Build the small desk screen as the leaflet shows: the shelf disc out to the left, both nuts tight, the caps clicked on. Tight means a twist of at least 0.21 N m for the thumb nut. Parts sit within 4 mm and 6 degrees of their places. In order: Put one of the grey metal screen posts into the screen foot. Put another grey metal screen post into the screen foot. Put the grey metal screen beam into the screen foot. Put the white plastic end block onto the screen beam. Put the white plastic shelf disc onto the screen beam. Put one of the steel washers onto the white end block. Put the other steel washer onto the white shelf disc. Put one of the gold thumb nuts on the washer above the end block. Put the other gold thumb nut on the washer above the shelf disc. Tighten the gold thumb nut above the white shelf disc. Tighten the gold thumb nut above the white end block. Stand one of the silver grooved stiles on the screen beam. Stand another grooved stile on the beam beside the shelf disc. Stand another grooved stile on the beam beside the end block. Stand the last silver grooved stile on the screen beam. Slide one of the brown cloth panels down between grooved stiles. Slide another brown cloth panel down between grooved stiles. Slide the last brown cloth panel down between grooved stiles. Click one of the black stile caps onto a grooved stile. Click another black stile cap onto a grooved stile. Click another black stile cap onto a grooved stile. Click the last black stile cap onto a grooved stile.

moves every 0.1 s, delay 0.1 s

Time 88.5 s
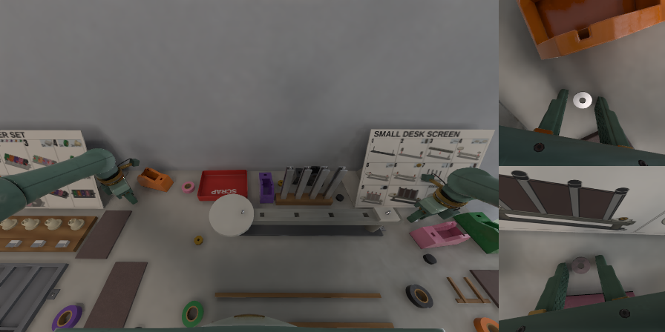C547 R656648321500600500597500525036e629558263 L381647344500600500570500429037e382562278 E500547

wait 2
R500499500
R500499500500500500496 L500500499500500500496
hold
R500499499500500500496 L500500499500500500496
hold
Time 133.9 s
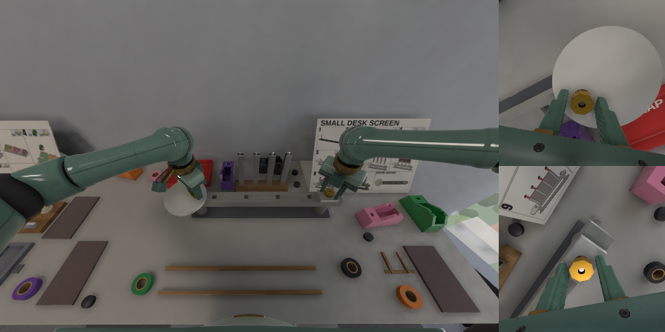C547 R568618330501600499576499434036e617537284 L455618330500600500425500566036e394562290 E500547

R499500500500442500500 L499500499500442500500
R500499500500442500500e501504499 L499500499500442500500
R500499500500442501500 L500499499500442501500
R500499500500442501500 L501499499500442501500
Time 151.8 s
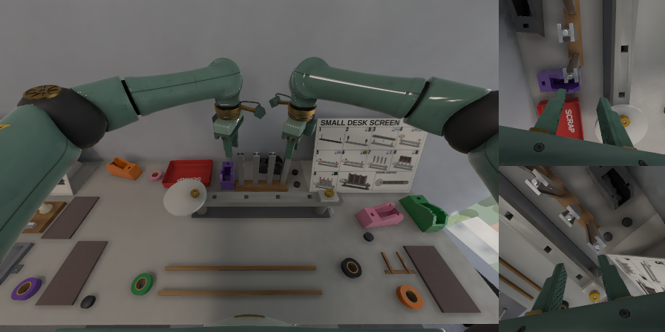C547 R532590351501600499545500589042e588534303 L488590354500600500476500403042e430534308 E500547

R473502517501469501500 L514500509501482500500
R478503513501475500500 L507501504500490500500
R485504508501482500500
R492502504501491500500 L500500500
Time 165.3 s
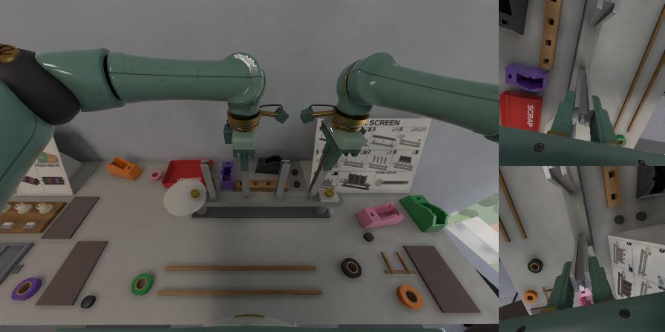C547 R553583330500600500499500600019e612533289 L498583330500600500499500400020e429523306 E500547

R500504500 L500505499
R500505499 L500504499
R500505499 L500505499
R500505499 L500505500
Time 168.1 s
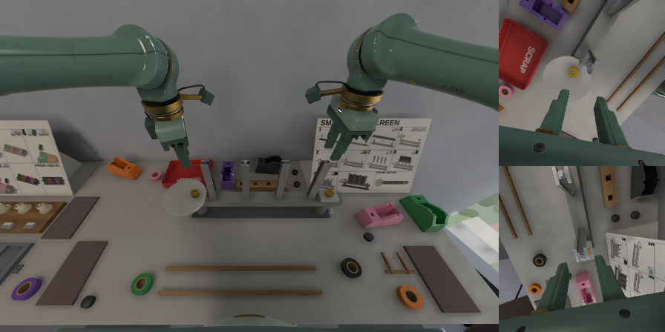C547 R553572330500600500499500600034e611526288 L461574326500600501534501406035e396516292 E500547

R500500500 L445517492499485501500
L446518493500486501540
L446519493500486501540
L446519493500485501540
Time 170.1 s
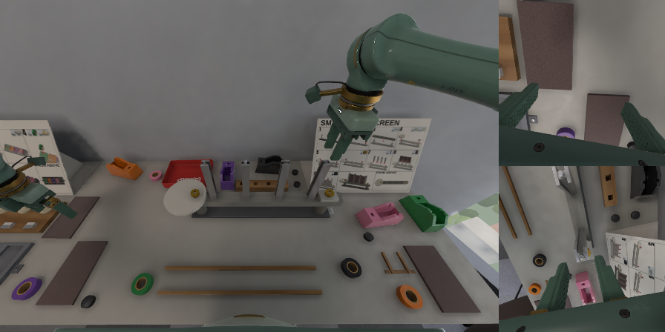C547 R553572330500600500499500600034e612526288 L349620313500600500599499484110e363541246 E500547

L463524496501488501500e505503517
L473517499501492501500
L486511499500496501500
hold
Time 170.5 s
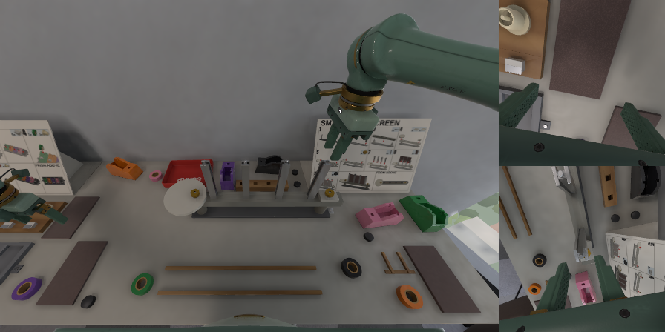C547 R553572330500600500499500600034e612526288 L335629311500600500600500499110e365543253 E500547

hold
hold
hold
hold
L501500500
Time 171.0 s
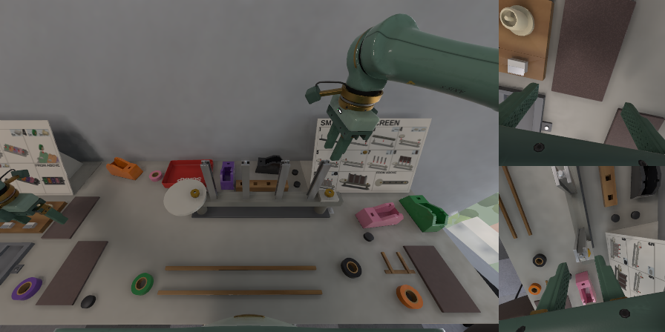C547 R553572330500600500499500600034e612526288 L335630312500600500600500500110e365543254 E500547

hold
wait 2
L499509500
L498518500
L498523500
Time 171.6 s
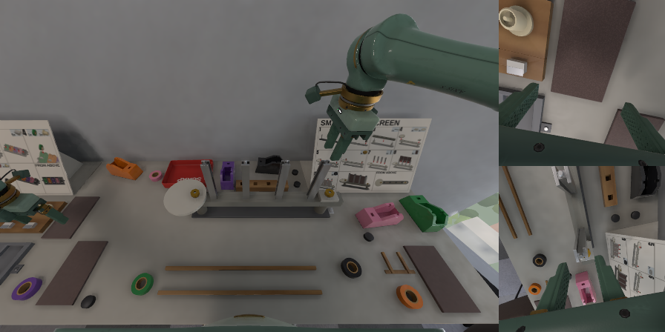C547 R553572330500600500499500600034e612526288 L335631312500600500600500500110e365544255 E500547

L499522500
L500520499
L501518499
L500511499
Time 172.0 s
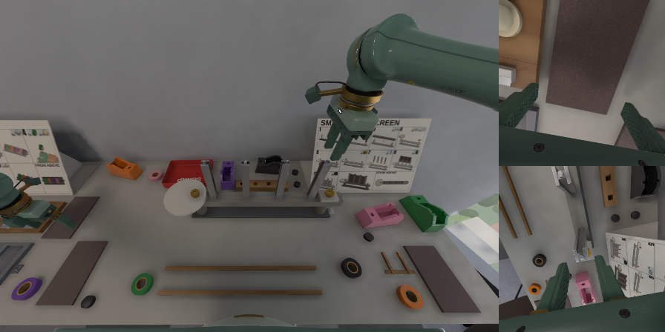C547 R553572330500600500499500600034e612526288 L334640312500600500600500500110e367548259 E500547

hold
L500499500
hold
hold
hold
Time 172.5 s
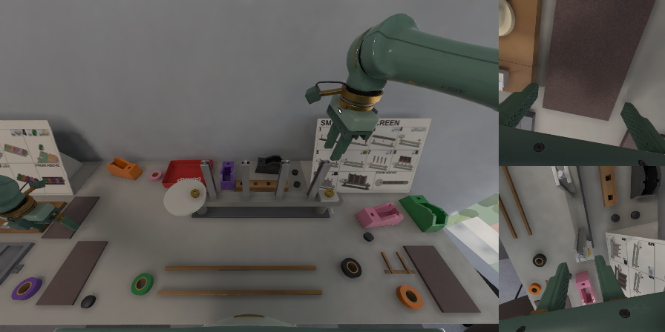C547 R553572330500600500499500600034e612526288 L334643312500600500600500500110e368550260 E500547

hold
L499499499
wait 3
L500500500
L500501500
L500502500
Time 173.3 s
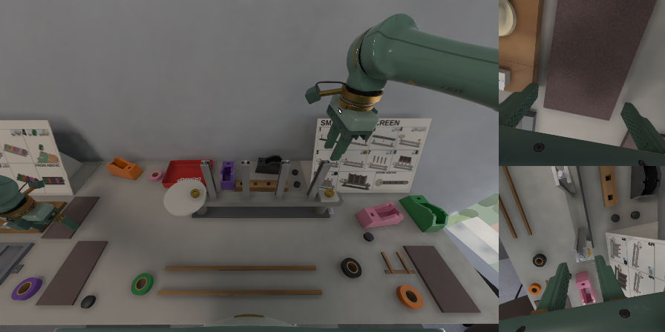C547 R553572330500600500499500600034e612526288 L334643312499600500600501500110e368550260 E500547

L500503500
L501504500
L500499500
L500499499
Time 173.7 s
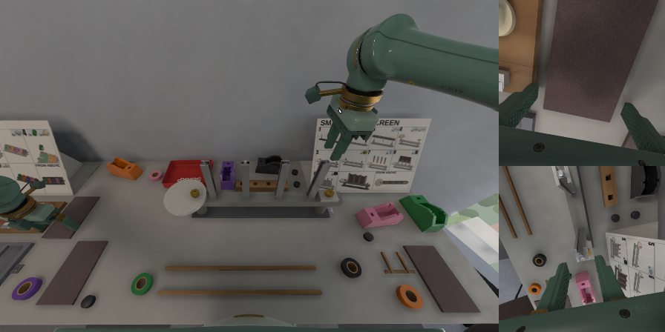C547 R553572330500600500499500600034e611526288 L334644312499600500600501500110e368551261 E500547

hold
hold
hold
hold
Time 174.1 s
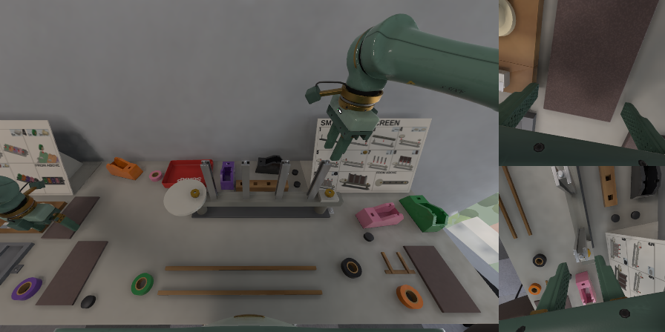C547 R553572330500600500499500600034e612526288 L334644312499600500600501500110e368551261 E500547

L501500500
L502499500500500499500
L503498500
L502499500
L502500499
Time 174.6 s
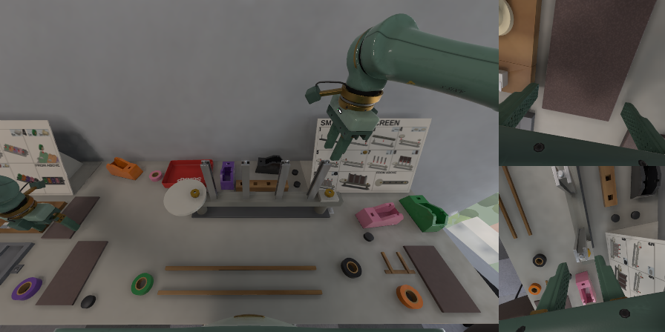C547 R553572330500600500499500600034e612526288 L334644312500600500600500500110e368550260 E500547

L501502499
L500503500
L500505500
L501505500
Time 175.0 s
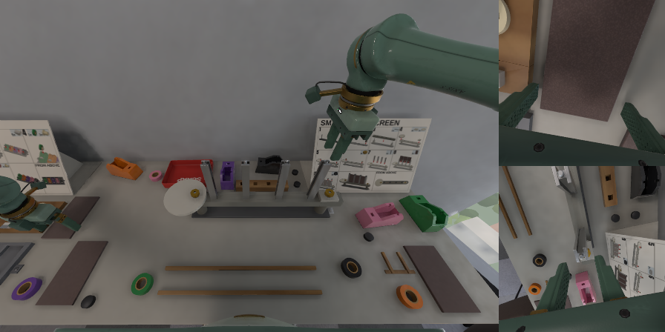C547 R553572330500600500499500600034e612526288 L335644312500600500600500500110e368551261 E500547

L500504500
L500504499
L500504499
L500504499
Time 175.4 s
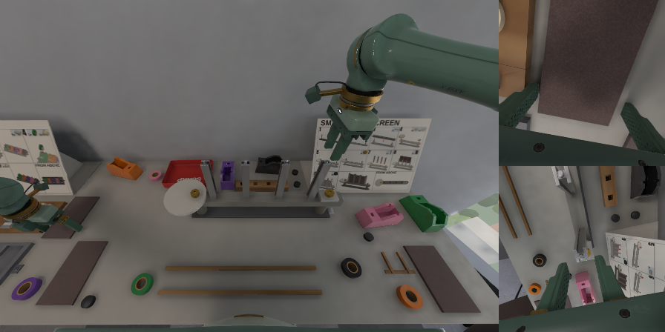C547 R553572330500600500499500600034e612526288 L335646312500600500600500500110e369552262 E500547

L500502500
L500499500
hold
hold
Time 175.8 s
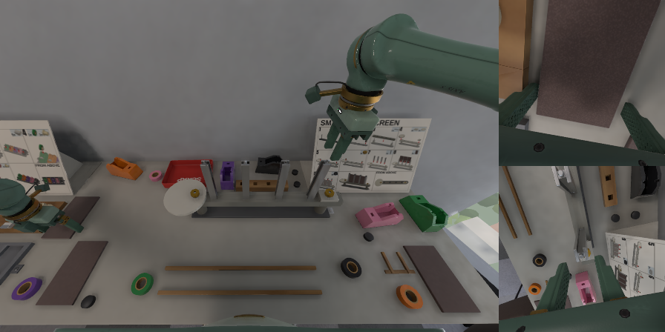C547 R553572330500600500499500600034e611526288 L335647312500600500600500500110e369553262 E500547

L500500499
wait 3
L500499500
L500499500500500500460
L500499500500500500460
L500499500500500500460
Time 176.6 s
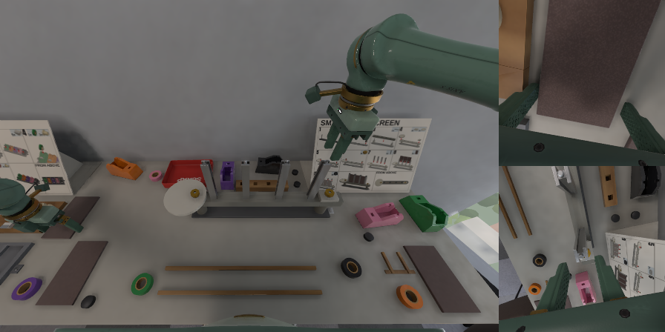C547 R553572330500600500499500600034e612526288 L335647312500600500600500500100e369553262 E500547

L500499499500500500490
L500500499500500500490
L500500500500500500490
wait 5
R491493500500504500500 L500484499
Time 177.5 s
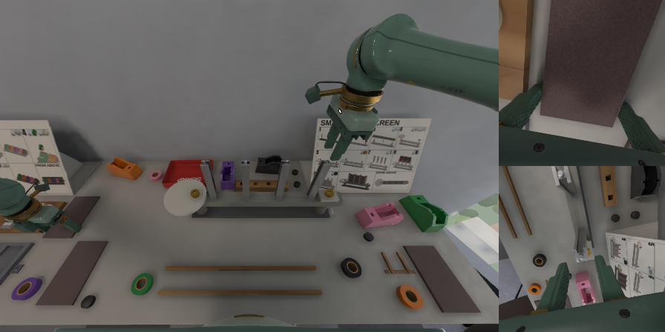C547 R553572330500600500499500600034e612526288 L335647312500600500600500500099e369553262 E500547

R481485500500509500500 L503468499500501500500
R473476500500514500500 L515460496500505500500
R469471500500516500500 L531462493500510499500
R468468501500517500500 L543467491500512499500
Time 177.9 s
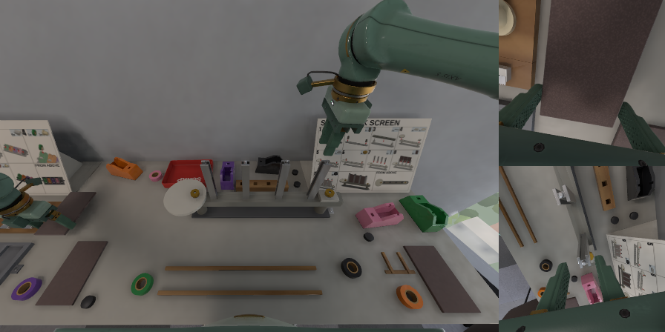C547 R546567330500600500510500600034e607521291 L337637311500600500600500497099e366546255 E500547

R468468501500517500500 L549473491500513499500
R469468501500517500500 L552478490500513499500
R468469501501517500500 L553480490500513499500
R468471500501516500500 L553481489499513499500
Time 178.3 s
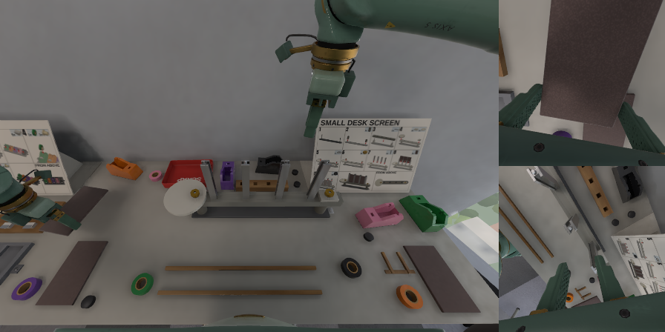C547 R533553331500600500534500594034e594508294 L356625308500600501598500479099e362542241 E500547

R468474500500515500500 L554482489499513499500
R473481501500513500500 L554484489500513499500
R480489501500509500500 L554485489500513499500
R489495500500505501500 L555485489499513499500
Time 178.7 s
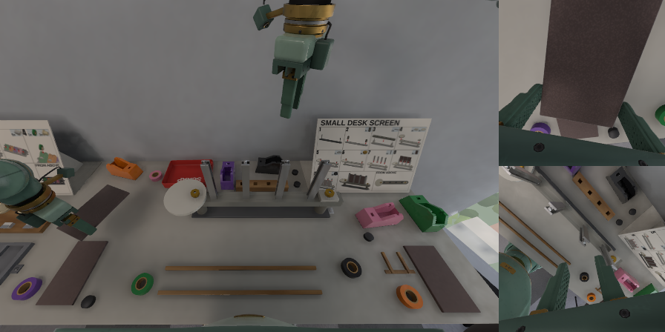C547 R520543331501600500554500584034e581498294 L378618303500600501592500461099e362541236 E500547

L556486489499513500500
L556487489500513500500
L556489489500513499500
L555491489499513499500e504496530
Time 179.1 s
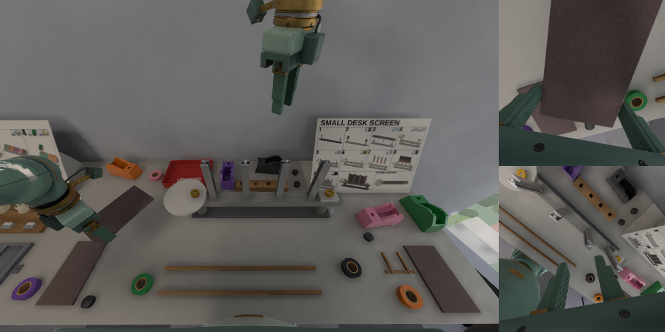C547 R517542331500600500557500582034e578497294 L400613299499600500584501445099e362541239 E500547

L553494489499512499500e507495535
L545498491500510499500
L534503492500508499500
L519502495
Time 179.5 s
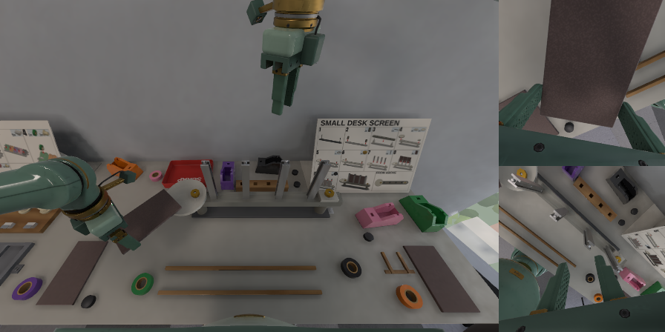C547 R517542331500600500557500582034e578497294 L421611295500600500573500432099e364540252 E500547

hold
hold
hold
hold
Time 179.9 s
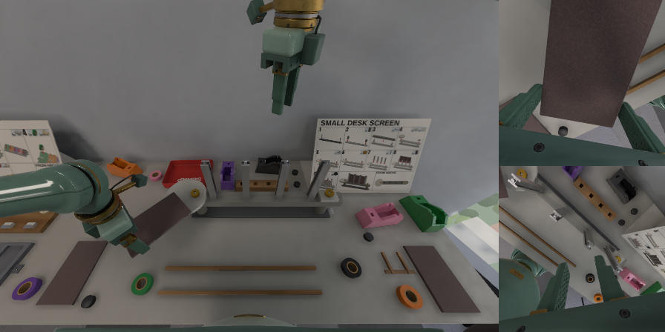C547 R517542331500600500557500582034e579497294 L426611293501600500571500429099e366540256 E500547

R500494499e500495499 L500495500e500499499
R500485498501500500500e499487497 L500486500e500495497
R500477498e498479495 L500478499e500489495
R500473498e496476494 L500473499501500500500e501486494
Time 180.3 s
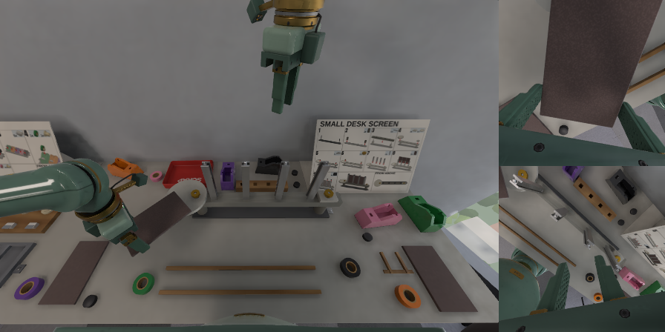C547 R517541332500600500557500582034e578497294 L426611294501600500571499429099e366541256 E500547

R500472499e495476495 L500472499e501485495
R500476500e496479496 L500476500e501485497
R501480501e497482497 L500480500e501486498
R501483500e498484498 L501483500e502489498
